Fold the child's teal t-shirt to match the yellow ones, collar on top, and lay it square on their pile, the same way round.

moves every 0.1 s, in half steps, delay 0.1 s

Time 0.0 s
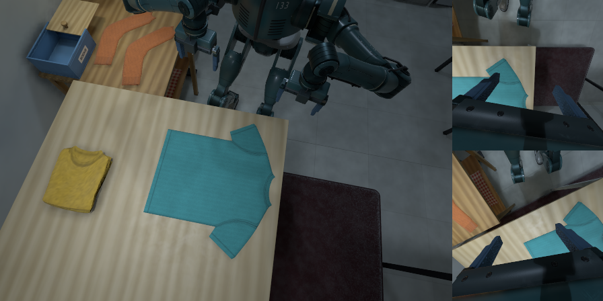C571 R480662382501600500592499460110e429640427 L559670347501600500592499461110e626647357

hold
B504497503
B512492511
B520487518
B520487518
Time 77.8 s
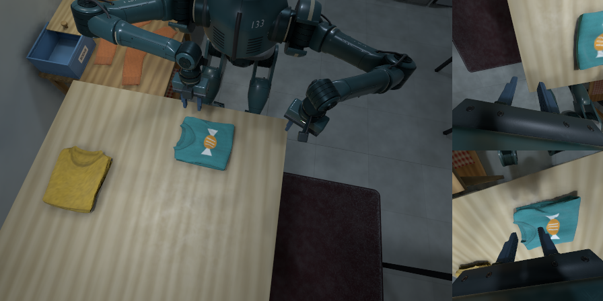C571 R474690355497598481598498478042e405632392 L560677326498600499419500558042e625640361

R508494500502500501500 L544498514502510499500
R508496500502500501500e507490496 L534500511502506499500
L523500508500504500500
L514500504
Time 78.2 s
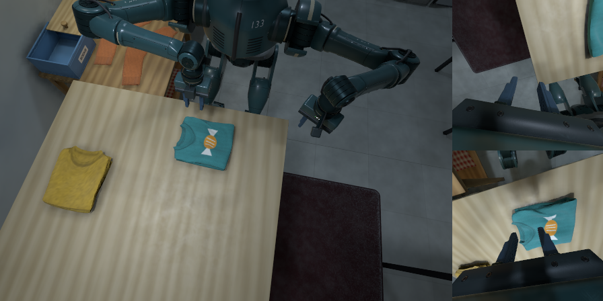C571 R476689356497598483598499478042e407631391 L570677329499600500423500564042e631643368

R500500500 L506500502
hold
hold
hold
B500500503
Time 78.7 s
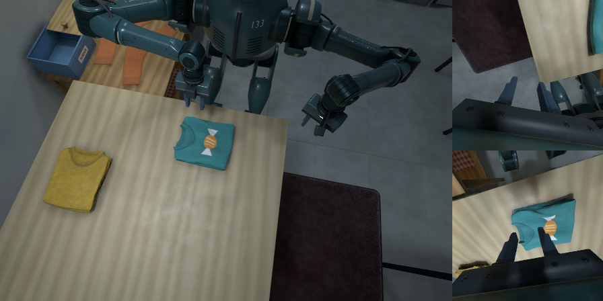C571 R476688356497598483598499478042e407630391 L572677330499600500423500564042e633644369

B500500513
B500500526
B500501540
B499501553
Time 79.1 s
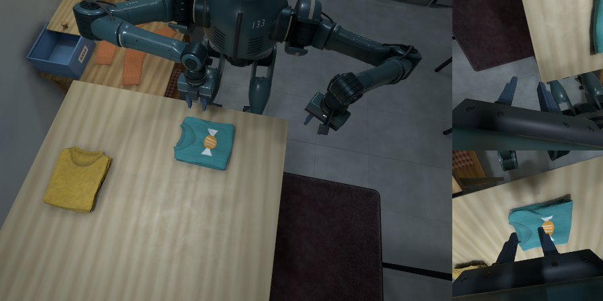C571 R479688354498598483598499482042e409630387 L576677332499600500421500562042e635644373

B499501563
B499501571
B499502575
R502500501502500501500 B499502577
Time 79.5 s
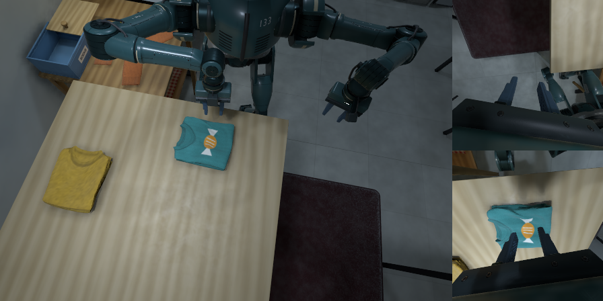C571 R495688349501598483600499499042e420630369 L595677344499600500412500547042e646644395

B499501576
R500500500 B499501574
B500501567
B500501558
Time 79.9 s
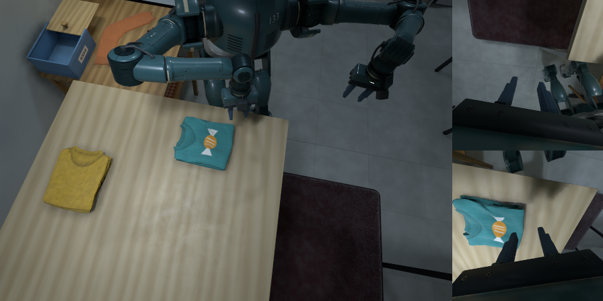C571 R517688346504599484598499522042e440630349 L615677363499600499403500526042e653644424

B500500547
B499500535
B499501522
hold
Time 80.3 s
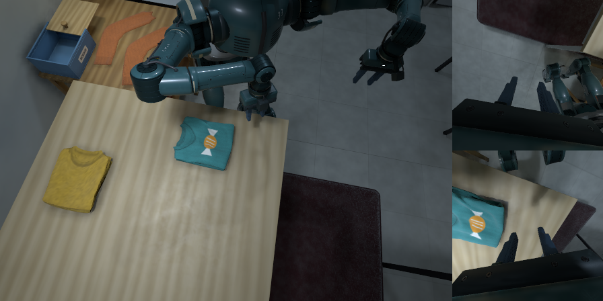C571 R531688347507599485594499535042e454630338 L625677378499600499401500512042e654644444

hold
hold
hold
hold
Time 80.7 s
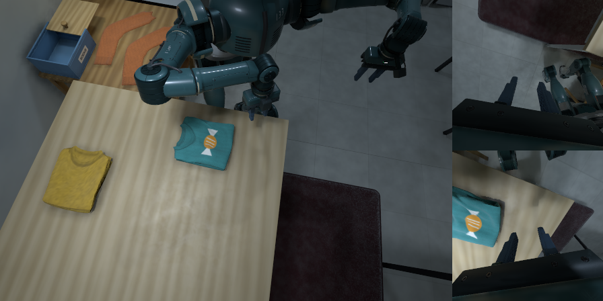C571 R532688348507599485593499537042e456630338 L626677380500600499401500510042e654644446

R497500497500502500495
R491500494502504501500
R483500485502508501500
R475502479503512503500
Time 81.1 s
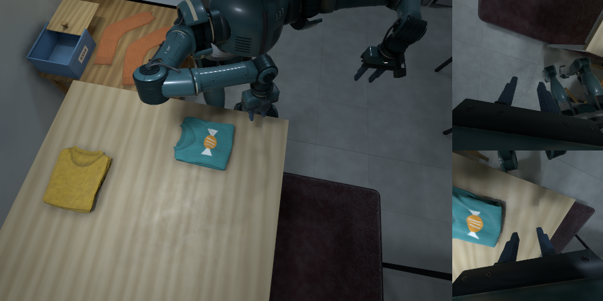C571 R531688347506599486594499535037e455630338 L626677380500600499401500510042e654644446

R466506472505516503500
R463510469507520504500
R459514467507524504500
R457518466507526504500
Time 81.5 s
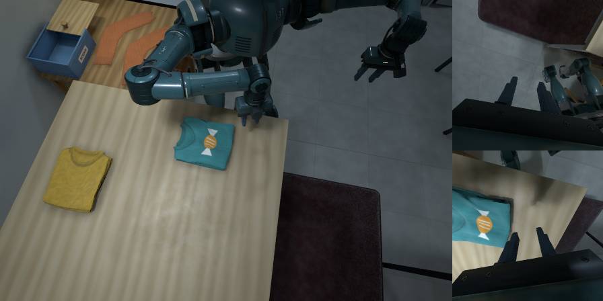C571 R524690341502599489597500523037e449633339 L626677380500600499401500510042e654644446

R461522467507526504500
R464526470507526504500
R468528473507528504500
R471530478507528504500e482510504
